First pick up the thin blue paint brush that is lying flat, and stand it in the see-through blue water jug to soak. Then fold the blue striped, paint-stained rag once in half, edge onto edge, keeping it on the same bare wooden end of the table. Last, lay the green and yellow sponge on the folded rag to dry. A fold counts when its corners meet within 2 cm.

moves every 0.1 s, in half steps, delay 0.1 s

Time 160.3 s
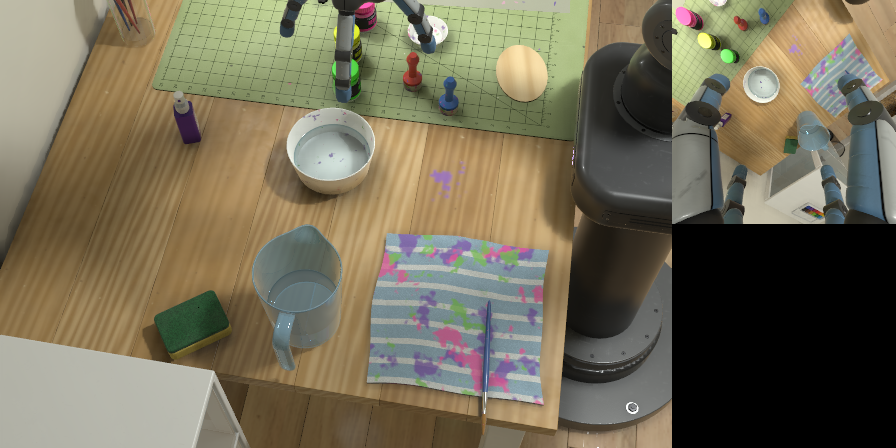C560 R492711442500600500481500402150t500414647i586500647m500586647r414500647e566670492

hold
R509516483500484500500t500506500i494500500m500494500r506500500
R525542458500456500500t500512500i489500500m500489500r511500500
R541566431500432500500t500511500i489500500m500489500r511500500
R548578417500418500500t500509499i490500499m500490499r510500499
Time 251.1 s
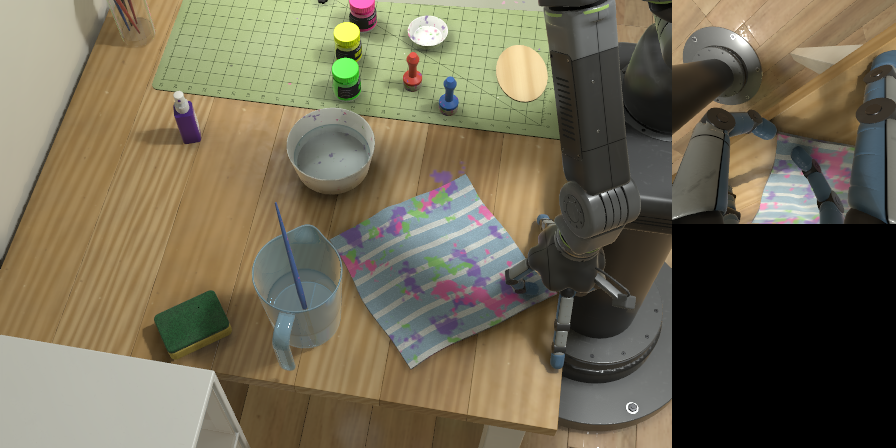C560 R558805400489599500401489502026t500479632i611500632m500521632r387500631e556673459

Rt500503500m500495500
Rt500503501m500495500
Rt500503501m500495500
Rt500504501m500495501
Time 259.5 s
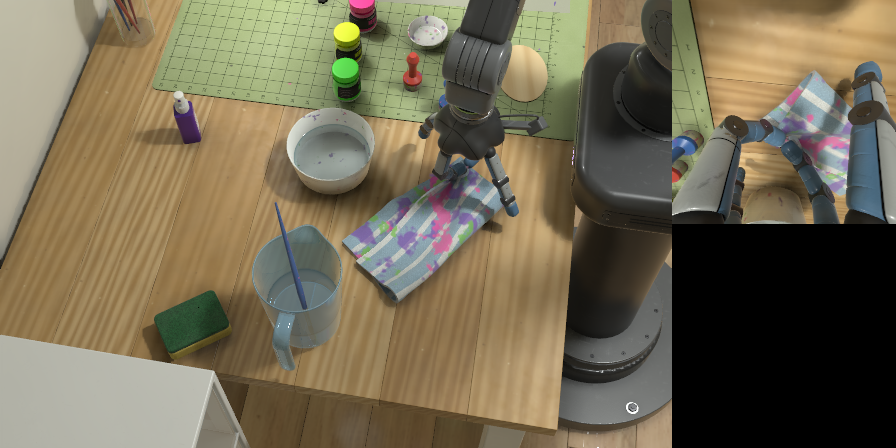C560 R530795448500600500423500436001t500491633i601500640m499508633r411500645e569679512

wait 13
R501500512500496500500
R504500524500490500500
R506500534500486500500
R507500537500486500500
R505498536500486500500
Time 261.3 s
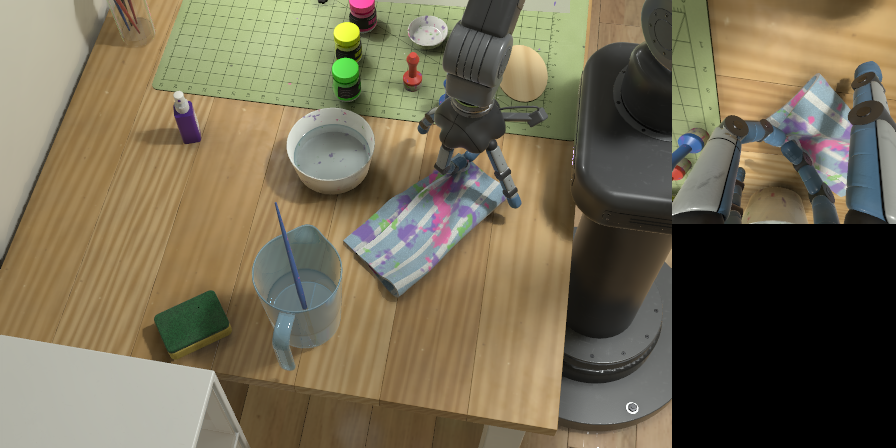C560 R531795452500600500427500432001t500491633i601500640m499508633r411500645e572680515

R506500534500486500500
R504500524
R503500514
hold
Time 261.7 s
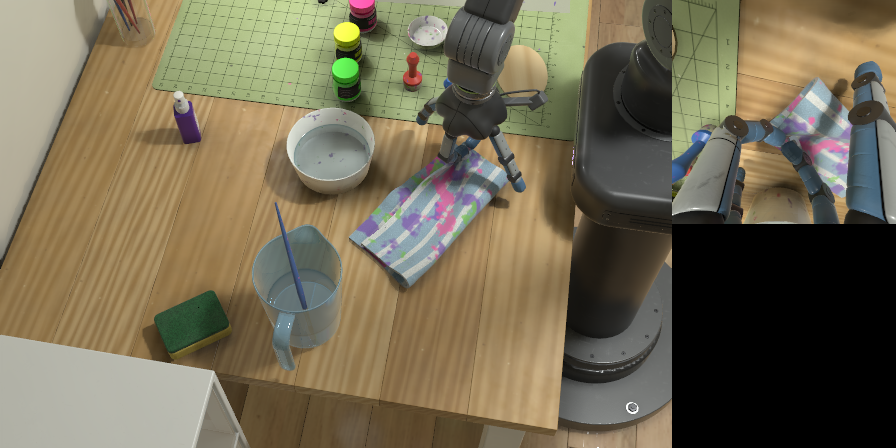C560 R532795457500600500431500427001t500491633i601500640m499508633r411500645e576681519

hold
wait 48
R495502510500490500500
R493502518500480500500
R492504522500476500500e503548548
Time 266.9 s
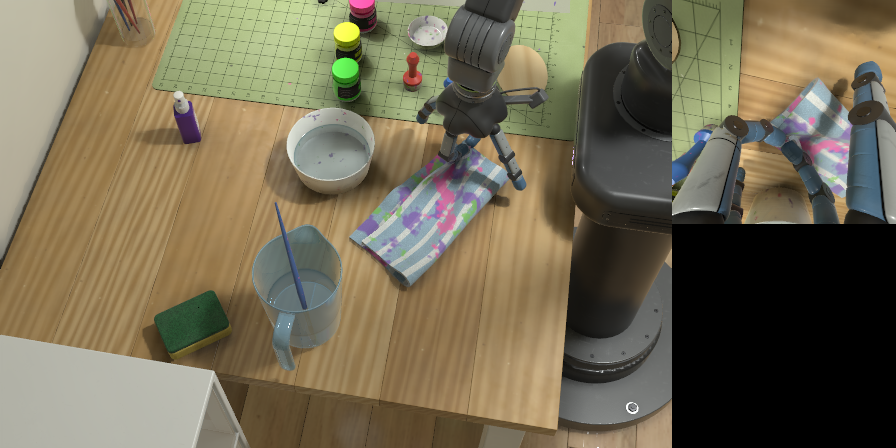C560 R531795458500600500433500426001t500491633i601500640m499508633r411500645e577682520

R495502520500478500500e499584572
R495502518500480500500e493630596
R495500516502484500500e494644592
R495500512e495612564
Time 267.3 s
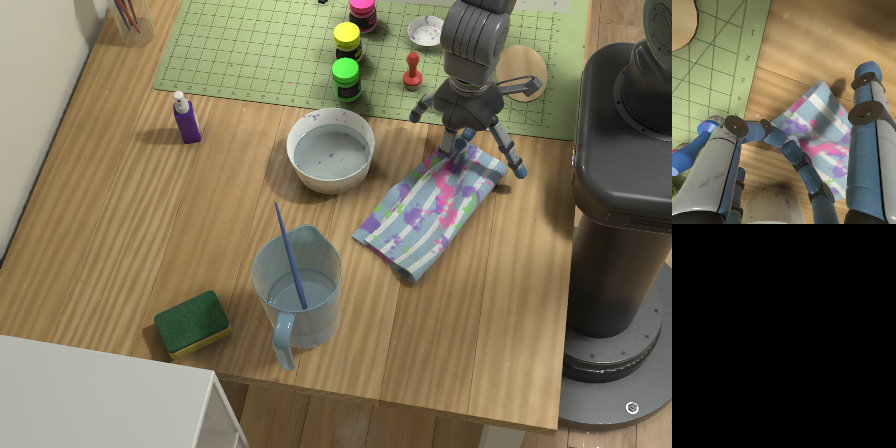C560 R530795461500600499443500418001t500491633i601500640m499508633r411500645e576698533

hold
hold
hold
hold
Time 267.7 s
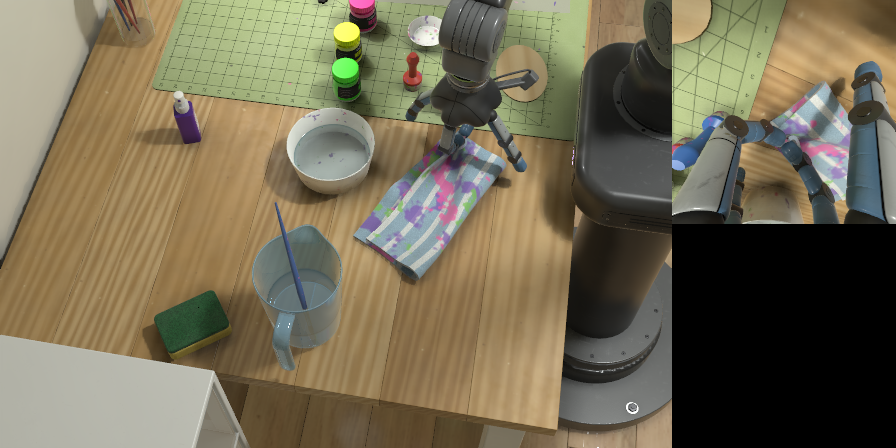C560 R530795462500600500445500416001t500491633i601500640m499508633r411500645e576706537

hold
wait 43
R490506505498506500500
R481510513498512498500
R477512514496514496500e495534512
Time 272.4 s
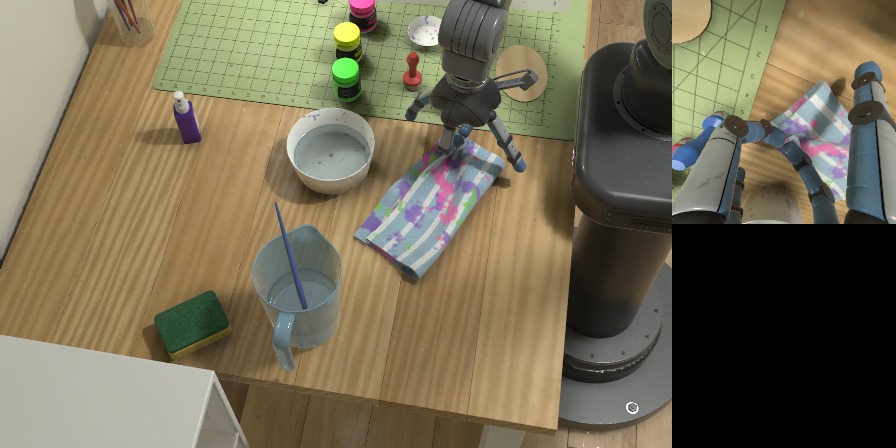C560 R529796463500600500443500418001t500491633i601500640m499509633r411500645e576706537

R481510513496510494500e495560520
R485508507494504494500e494596530
R488508505494500494500e494638532
R489508507495500492500e496678528
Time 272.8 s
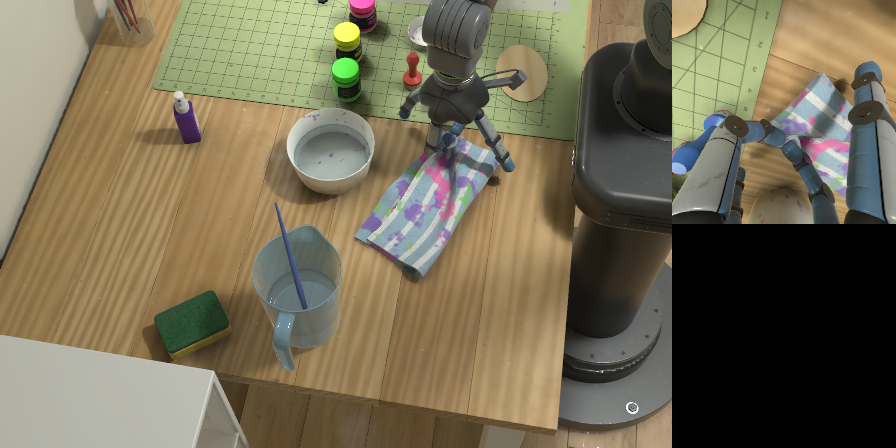C560 R526797464503600497440500420001t500491633i601500640m499509633r411500645e575719540

R493508508494502494500e499664516
Re500608506
hold
hold
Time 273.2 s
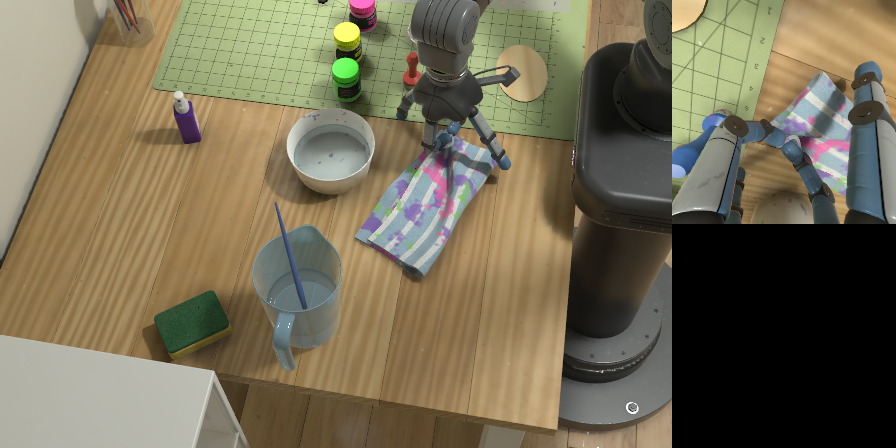C560 R525798465506600494439499420001t500491633i601500640m499509633r411500645e575740543

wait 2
Rt500505496r499500500
Rt500499498i505500497m501500497r491500496
Rt500489500i506500495m501510499r482500490
Rt500484501i511500491m501516500r485500491
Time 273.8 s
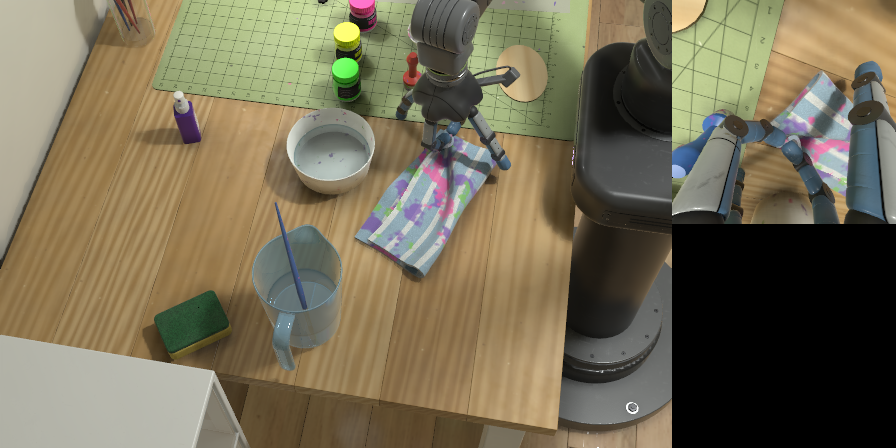C560 R525798465506600495439500420003t500490632i603500639m499509632r405500643e575740543

Rt500486501i510500491m501515501r487500491
Ri510500491r489500492
Rt500498499i507500494m500504500
Ri506500495
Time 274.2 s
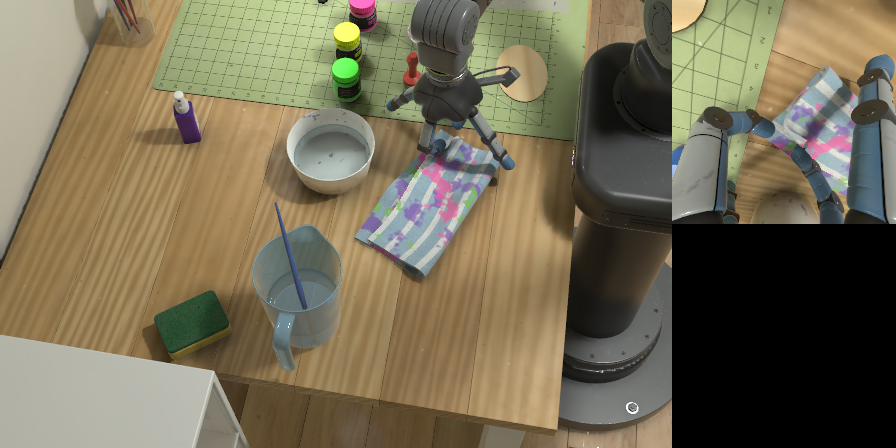C560 R525798465506600495439500420034t500475633i609500634m500524633r388500632e575740543

Ri505500495
hold
R500492500i503500497
R500470500i502500498
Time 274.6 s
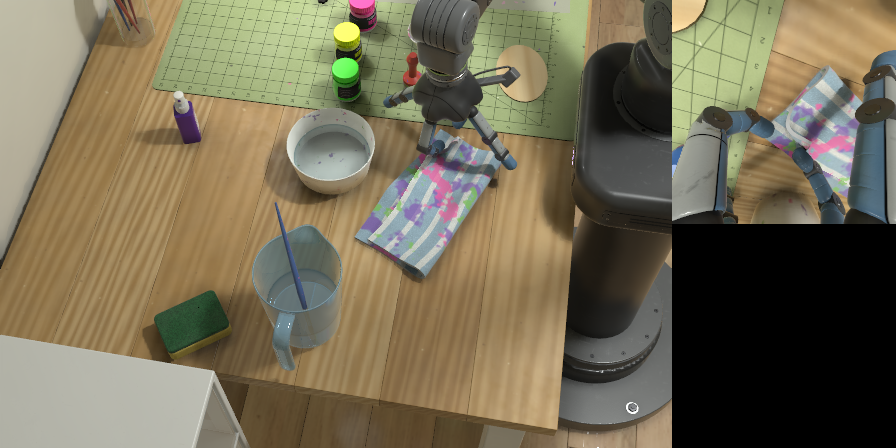C560 R525798465506600495439499420034t500475633i611500633m500525632r386500629e575740543

R500444498
R500426494502506500500e490470495
R505418482502516500500e482464493
R515416463506538502500i502500498e471454486
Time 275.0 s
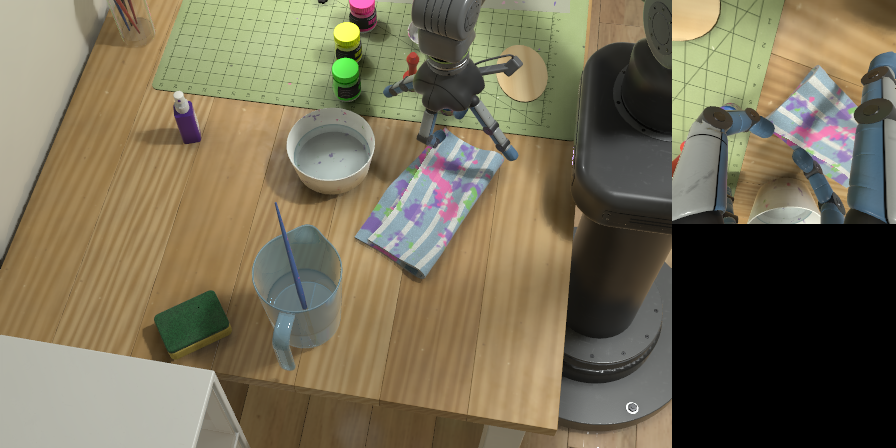C560 R525788464506600495437500422034t500475633i610500633m500525632r386500629e574736542

R522414443508558507500
R527416428509574509500i505500496
R527428430509572509500
R519458451506552504500
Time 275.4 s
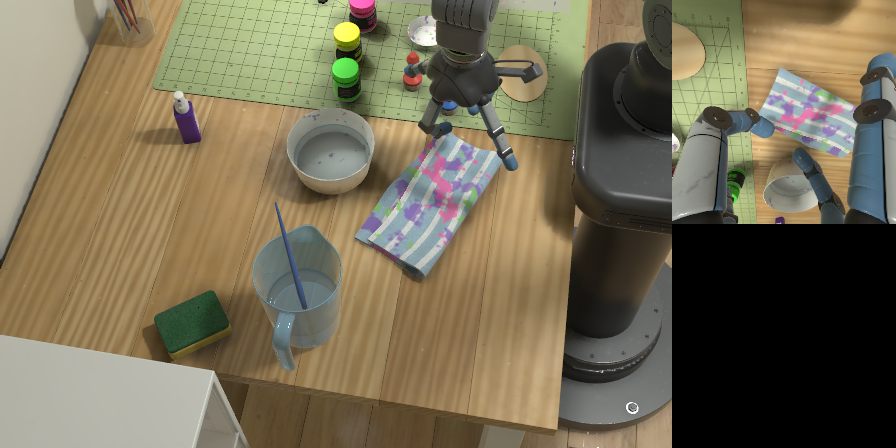C560 R529775454500600499414500448034t500475633i611500632m500525632r386500629e567724538

R510484475
R503500492
hold
R500502500500500500500
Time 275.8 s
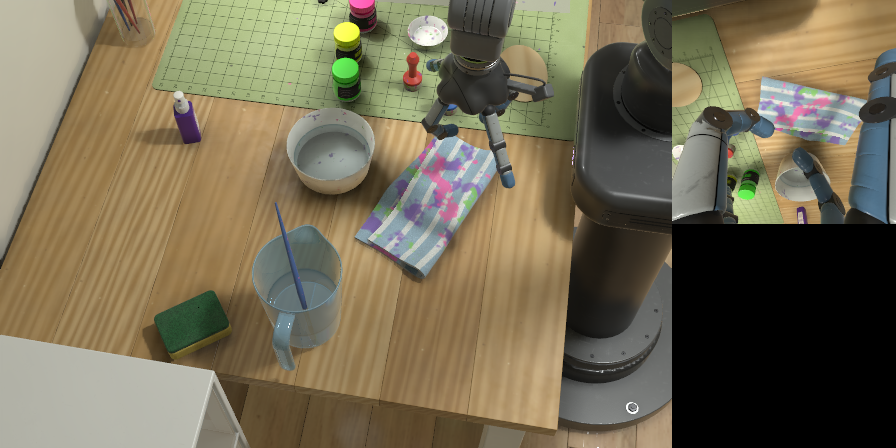C560 R530773451500600500409500459034t500475633i613500630m500525632r386500629e565720536

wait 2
R487516491500528500500e487498491
R471532482500556500500e475492482
R458546473500582500500e466486474
R454550473500590500500e464484471
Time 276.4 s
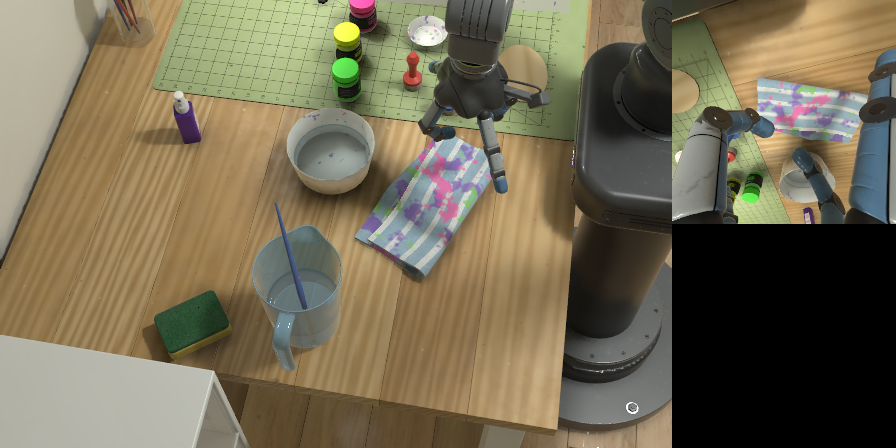C560 R528776450500600500403500475034t500475633i613500630m500525632r386500629e562719534

R454550471500592500500e462486469
R454550473500592500500e462490469
R454550471500592500500e462492467
R456552473500588502500e462496467
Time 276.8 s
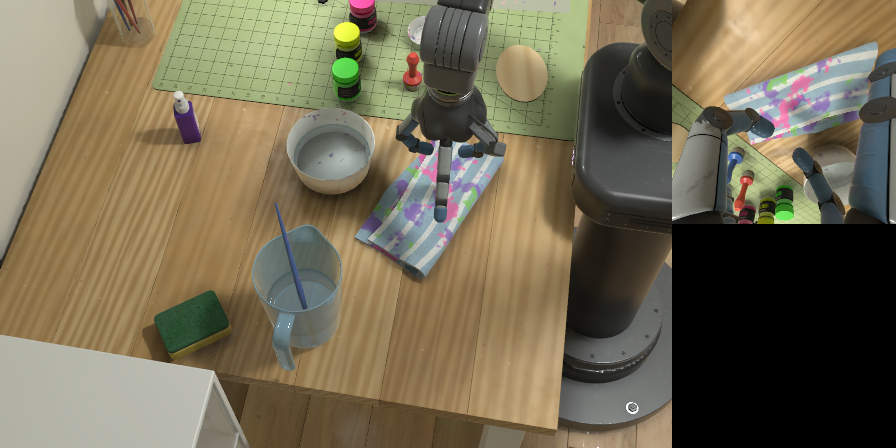C560 R520784445500600500403500526034t500475633i613500630m500525632r386500629e555717528

R464562477500572502500e466506474
R473570484500552502500e473518480
R485572491
R494566496498514500500
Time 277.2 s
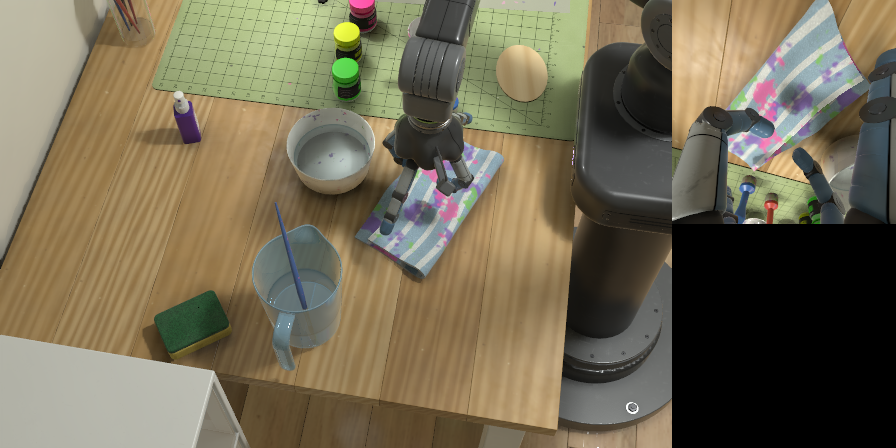C560 R515794442500600500420500561034t500475633i613500630m500525632r386500629e550719524

R498556498
R502544498
R511528487
R524514476
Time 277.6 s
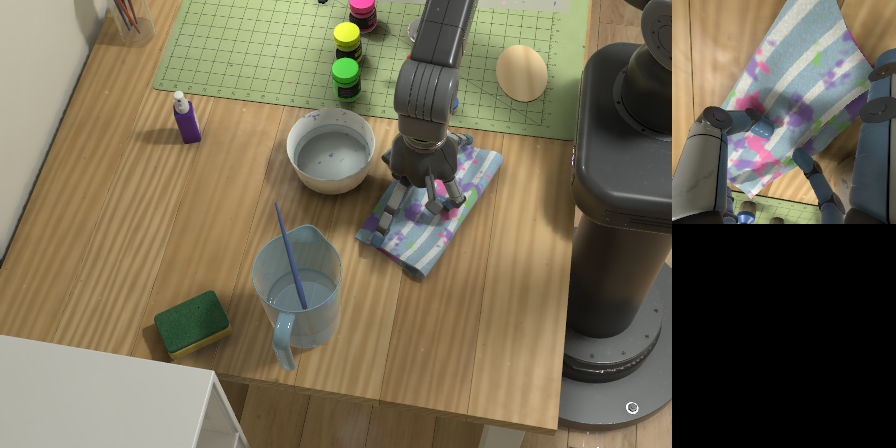C560 R514803441500600500423500564034t500475633i613500630m500525632r386500629e549722524

R533504464
R537502461e479502478
R537500459e478502476
R537500459e478504476
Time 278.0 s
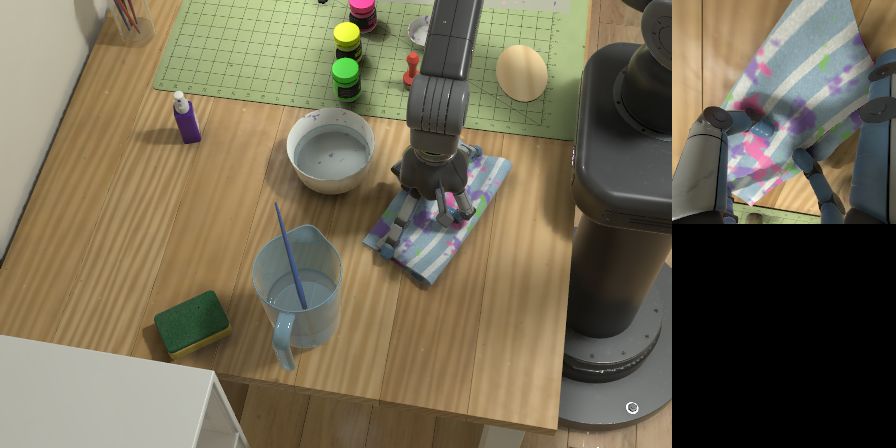C560 R519804436500600500423500563034t500475632i613500630m500525632r386500629e546722521

R537500459e478500474
R535498462e480498475
R528478470e487490481
R517454481e497482490
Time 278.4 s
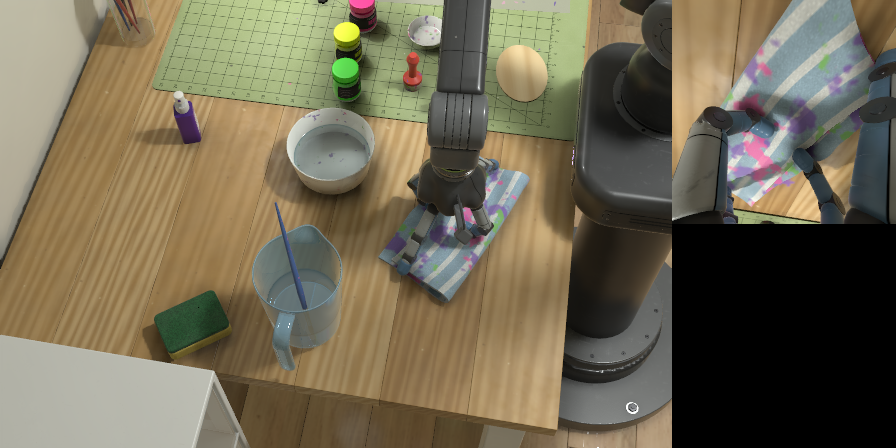C560 R525803429500600500423500563034t500475632i613500630m500525632r386500629e543721517

R505432488500496500500e502476496
R493424487500488500500e502476494
R472426474500466498500e486486477
R453434455498442494500
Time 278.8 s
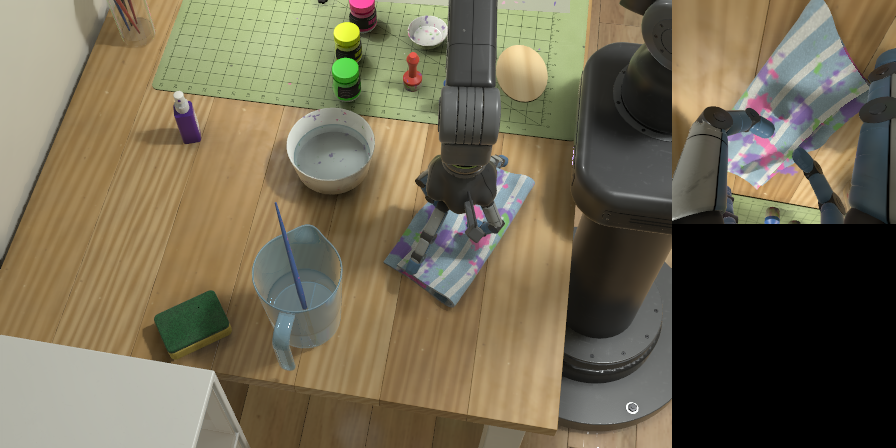C560 R526793427500600500421500561034t500475632i613500630m500525632r386500629e543718516

R438442437499422492500
R431450429499412492500
R429452427499410492500e450512416
R433458431499414492500e454514417
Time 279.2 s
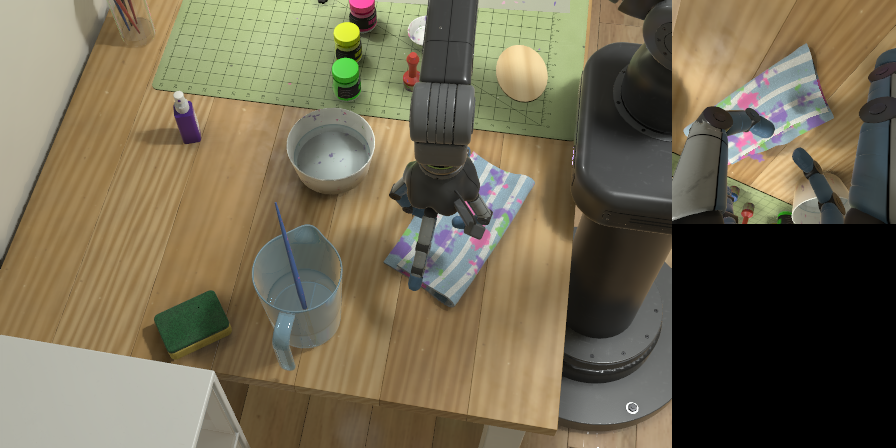C560 R516784418504600500403504524034t500475632i613500630m500525632r386500629e536719504

R451474450498438496500
R472492472498464498500
R491504491
hold
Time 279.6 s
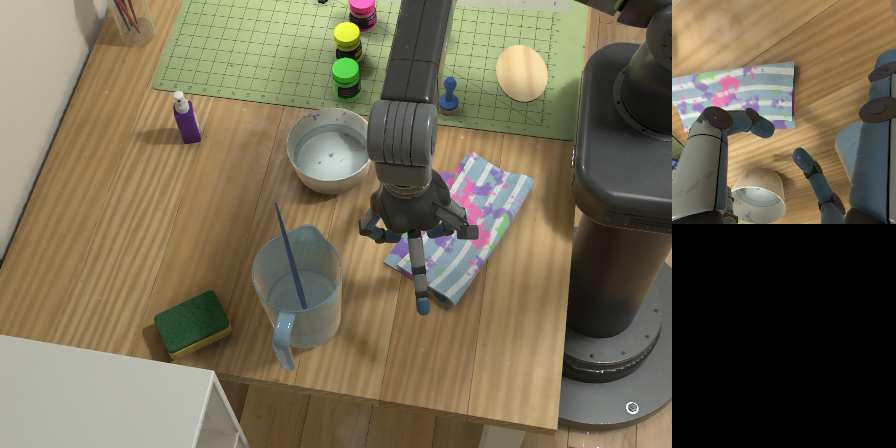C560 R509780410507600501401507490034t500475632i613500630m500525632r386500629e531720497

R500502500
hold
hold
R498530504
R495558510
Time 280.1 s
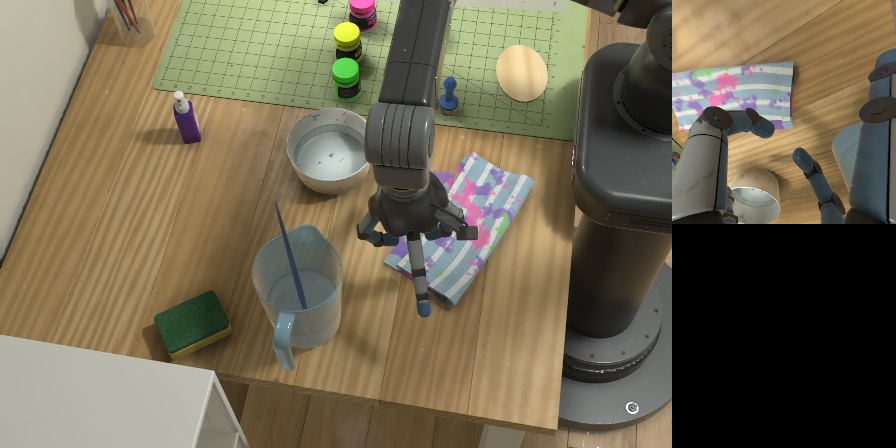C560 R509780410507600501401507490034t500475632i613500630m500525632r386500629e532721497

R493586514
R493590514
R495586512e497540508
R495574510e498538506
